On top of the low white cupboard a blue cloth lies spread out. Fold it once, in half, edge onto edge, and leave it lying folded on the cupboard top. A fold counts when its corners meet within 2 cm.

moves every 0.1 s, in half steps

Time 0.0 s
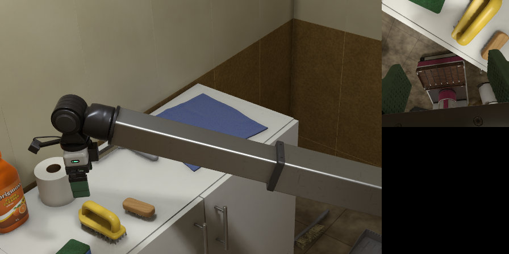C533 R423732553500600500493500600094e446691551

R500498500
R508502512500502500500
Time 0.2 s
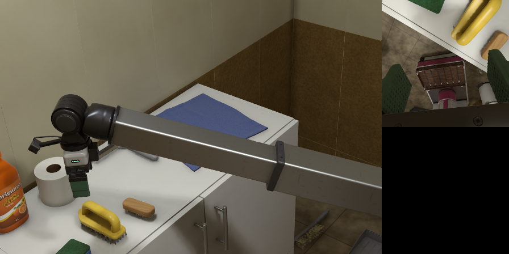C533 R423732554500600500493500600094e446691551

R519506532500508500500
R532512554500514500500
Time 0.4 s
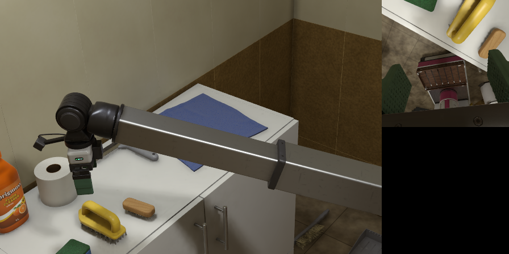C533 R426733558500600500497500600094e448692554

R541518573500518500493
R547522584500520500500
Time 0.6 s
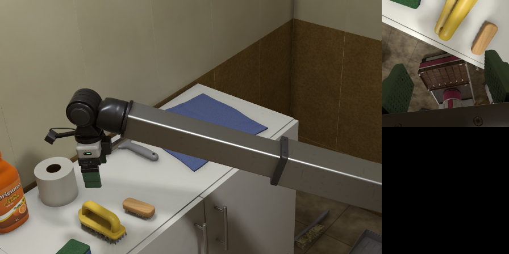C533 R431735567500600500504500600087e453694561

R551522586500520500493
R551522586500520500500
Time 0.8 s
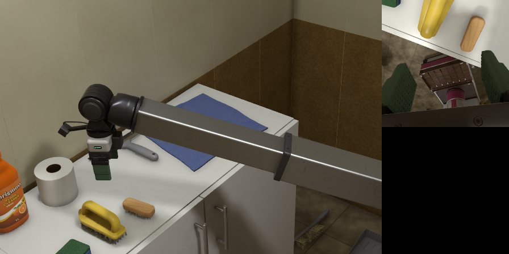C533 R436738576500600500512500599080e458696570

R549522585500520500493
R547522584500520500500
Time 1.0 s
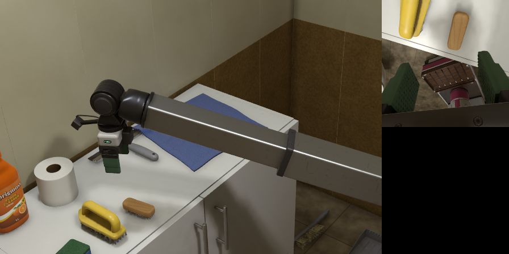C533 R442740586499600500520501598073e463699578

R549524585501522498493
R550526583501522498500
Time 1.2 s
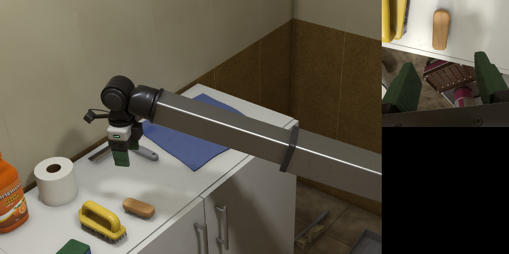C533 R447743595500600500528500596066e468701587

R549526585502522501493
R547528584502522501500
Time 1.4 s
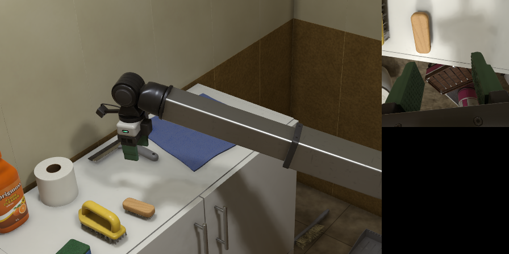C533 R452746604499600500536500593059e474704595

R548530583500524500491
R548530583500524500500
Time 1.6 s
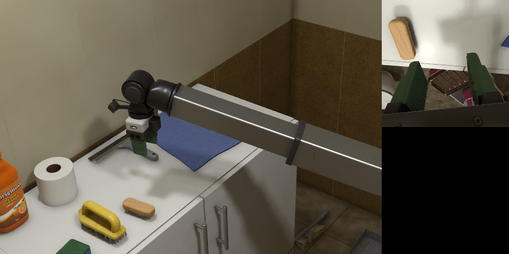C533 R458750613500600500544500590050e479708603

R547532580501524498491
R547536580501526498500
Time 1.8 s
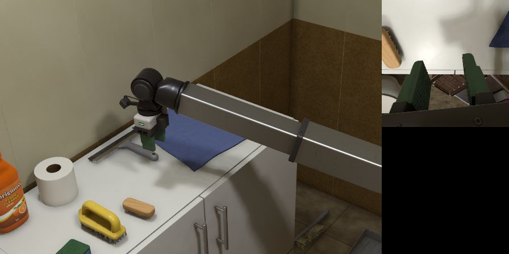C533 R463754622500600500552500585041e484711611

R547540580500528500493
R546544577500528500500
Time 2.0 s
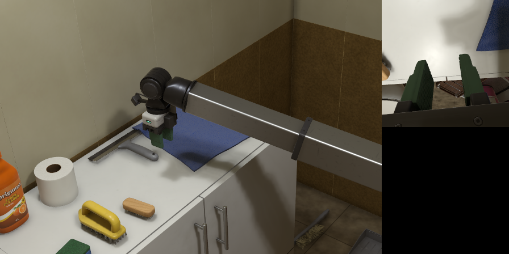C533 R468759631500600500561500579034e489715619

R543548574500530500500
R539554568502530501500
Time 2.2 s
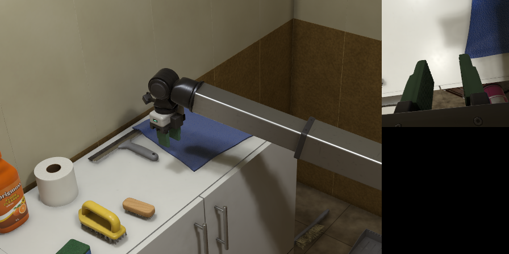C533 R473764639500600499570501571034e493720627

R537562563503526499500
R530566549501516498500
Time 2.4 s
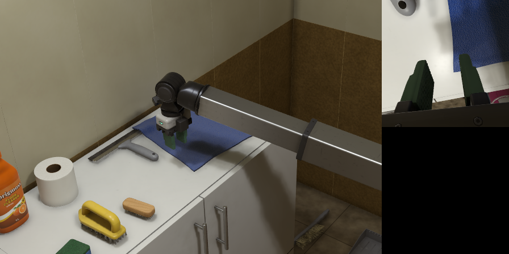C533 R476772646500600500576500565034e497727633

R520564534
R511554520
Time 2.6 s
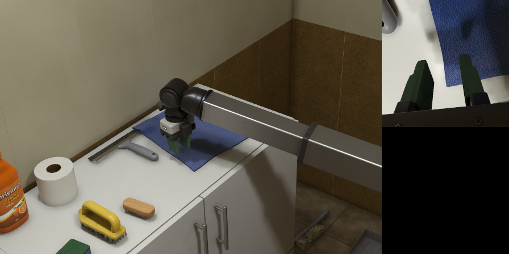C533 R478779649500600500577500564034e499733637

R507540509
R503524503
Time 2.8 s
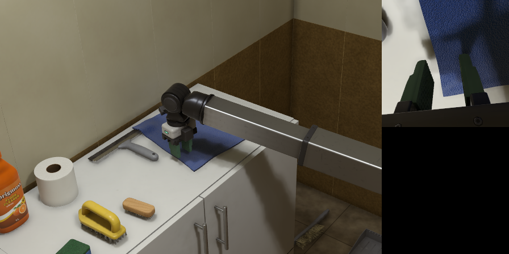C533 R479783650500600500577500564034e500738638

R500510500
hold
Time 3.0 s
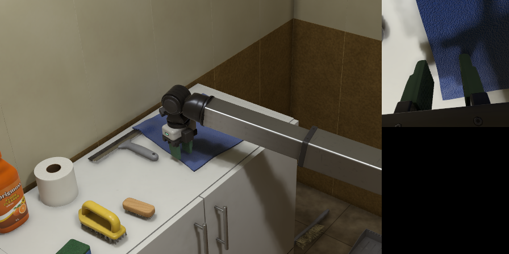C533 R479784650500600500577500564034e500739638

hold
R501496498
hold
R501496498
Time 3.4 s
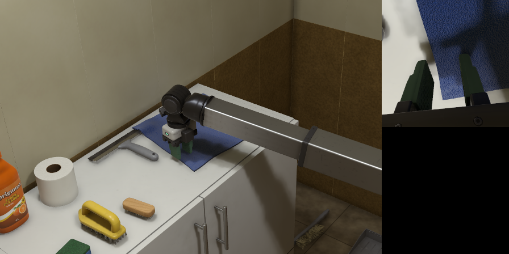C533 R479784650500600500577500564034e500739638

R501494498
hold
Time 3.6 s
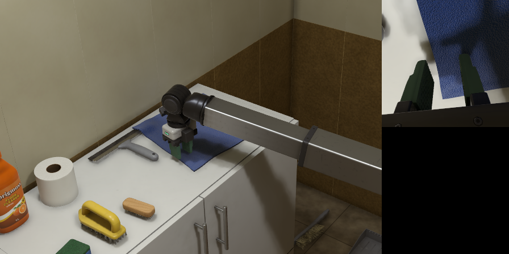C533 R479783650500600500577500564034e500739638

R499496497
R499498497
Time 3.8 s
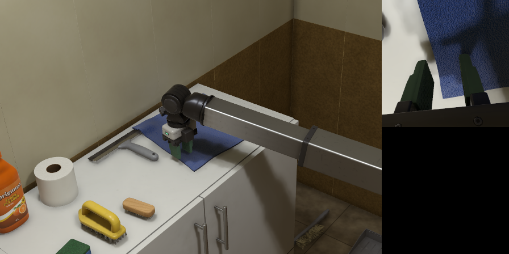C533 R479783650500600500577500564034e500739638

hold
hold
R502502501
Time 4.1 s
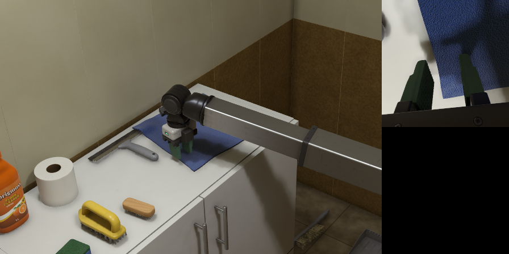C533 R479783650500600500577500564034e500739638

R506506502
R507506503
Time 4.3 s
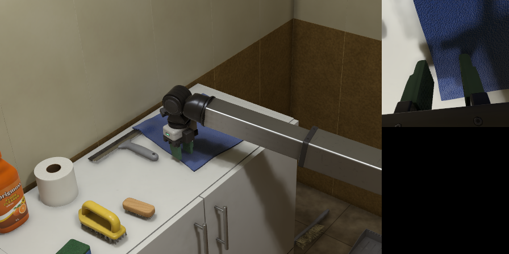C533 R480784650500600500577500564034e501740638

R506506502
R505506504
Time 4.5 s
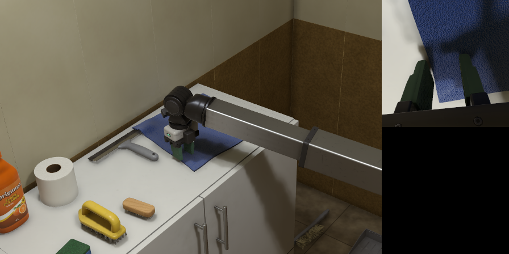C533 R480785651500600500577500564034e501740638

R505506504
R504506502
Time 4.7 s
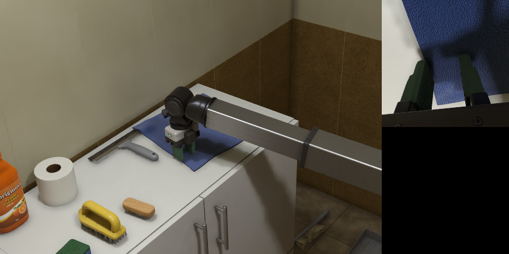C533 R481786651500600500577500564034e502741639

R501508498
R501510498
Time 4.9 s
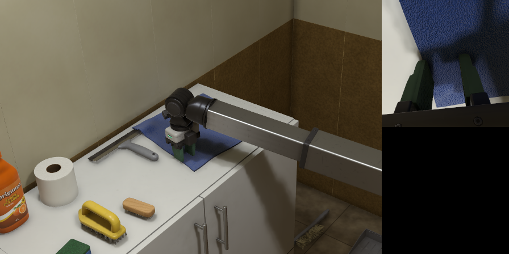C533 R481787651500600500577500564034e502742639

R501510498
R499496497
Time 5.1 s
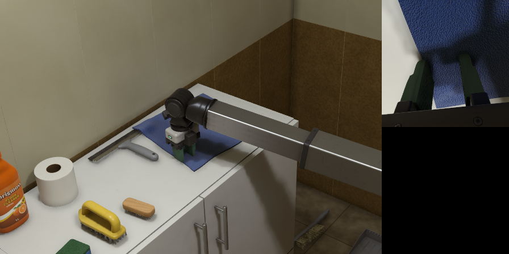C533 R481787651500600500577500564034e502743639

hold
hold
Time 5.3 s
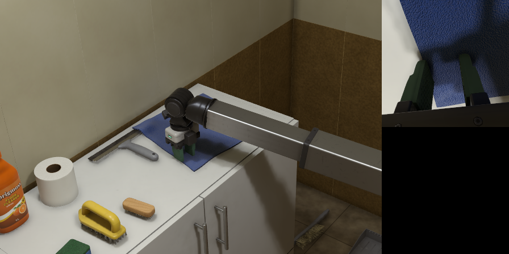C533 R481787651500600500577500564034e502742639

R500500500
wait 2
R501498498500502500490
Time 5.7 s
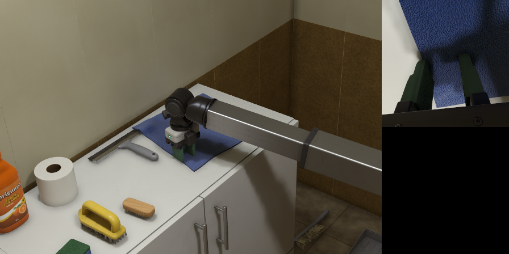C533 R481787651500600500577500564034e502742639

R501500498500502500490
R501502498
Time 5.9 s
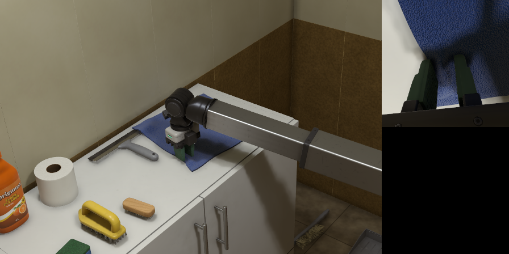C533 R481787651500600500577500564024e502742639

R500502500
R500502500500500500492
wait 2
R500504500
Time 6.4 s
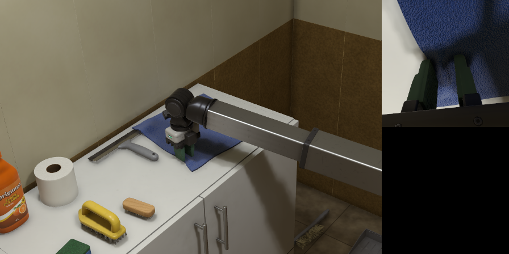C533 R481787651500600500577500564024e502742639

hold
hold
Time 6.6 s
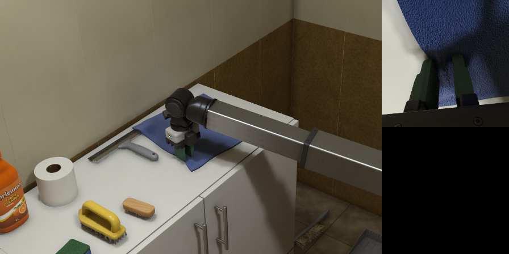C533 R481787651500600500577500564016e502742639

hold
hold
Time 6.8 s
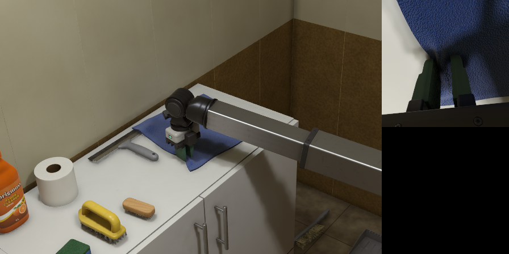C533 R481787651500600500577500564016e502742639

R501502498500498500493
hold
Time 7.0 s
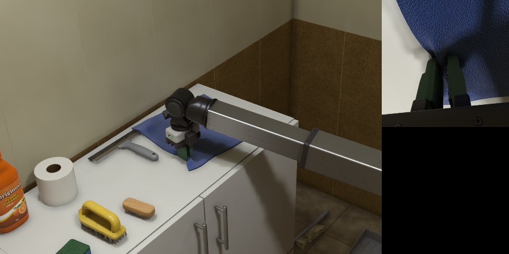C533 R481787651500600500577500564010e502742639

R501504498
hold
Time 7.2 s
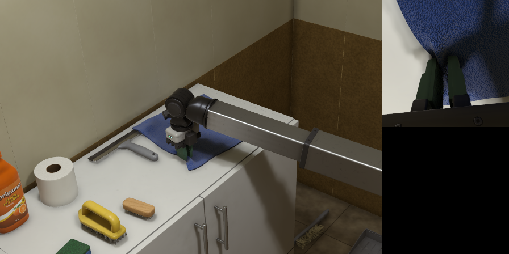C533 R481787651500600500577500564010e502742639

R500504500500500500495
R500504500500500500495
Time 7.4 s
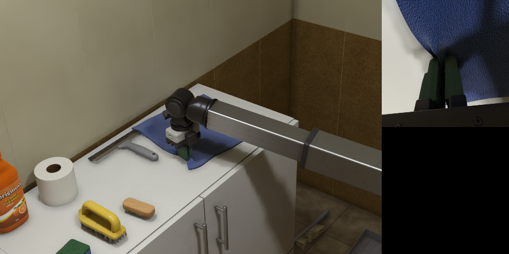C533 R481787651500600500577500564005e502743639

hold
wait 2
R500502500500500500490
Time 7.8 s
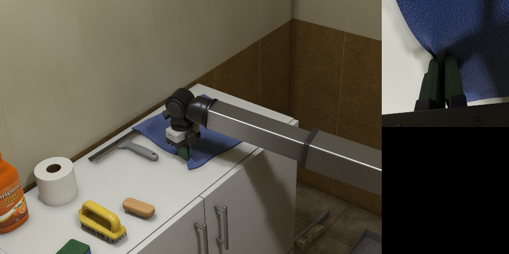C533 R481787651500600500577500564005e502743639

hold
R501504498
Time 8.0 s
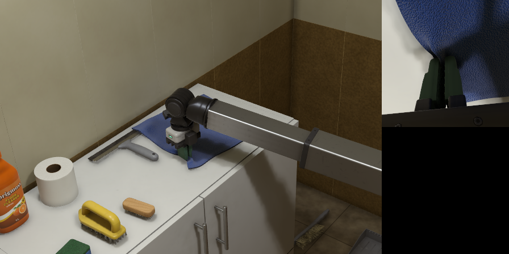C533 R481787651500600500577500564005e502742639

hold
R500504500
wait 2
R506480502
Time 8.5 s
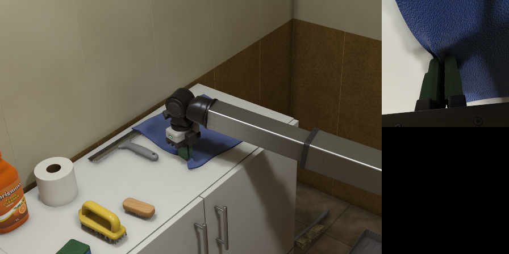C533 R481787651500600500577500564004e502743639

R512458507
R523438518
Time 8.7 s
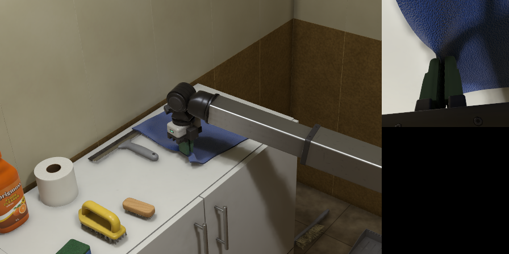C533 R483782653500600500577500564004e504739640

R536426528
R550432540499502502500
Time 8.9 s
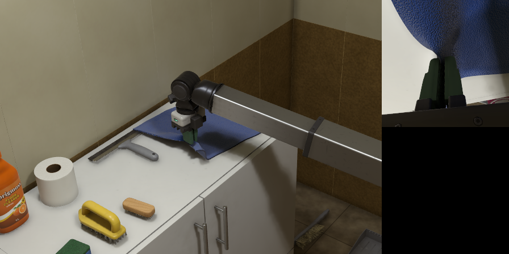C533 R487774656500600500577500564004e507732643

R561444547498502504500
R566460551496500509500
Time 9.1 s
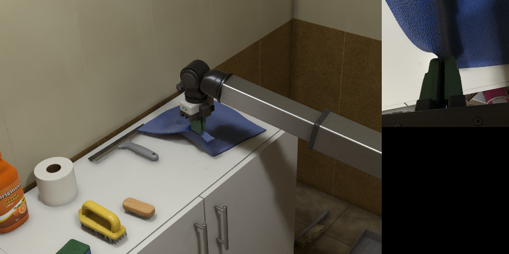C533 R494769662498600499577503564004e514726648

R570472555493500512500
R572486556492502514500
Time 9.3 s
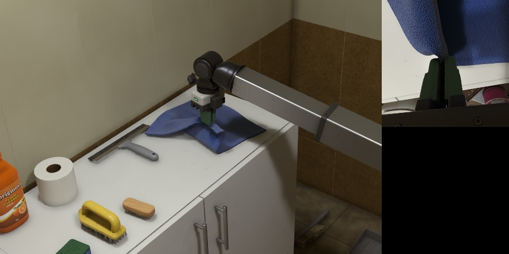C533 R502766668492600496577509563004e523724654

R570498555493502512500
R571508553493502512500
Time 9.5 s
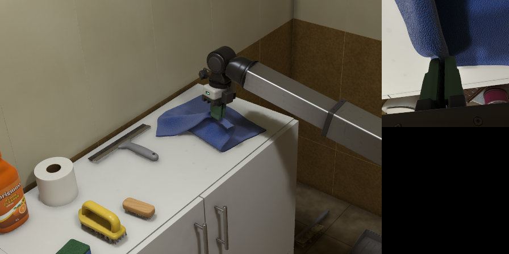C533 R510767674488599493577514563004e532724661

R571520553492502514500
R566534551491500516500
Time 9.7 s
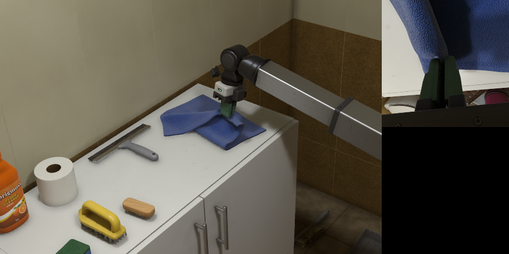C533 R518770680482598490576520562004e542727667

R559544546492500514500
R546548534495502513500
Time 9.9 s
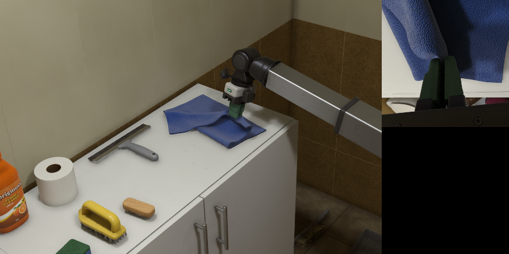C533 R524775685477596487575526561004e551732673

R533548525495502511500
R518542514497500507500
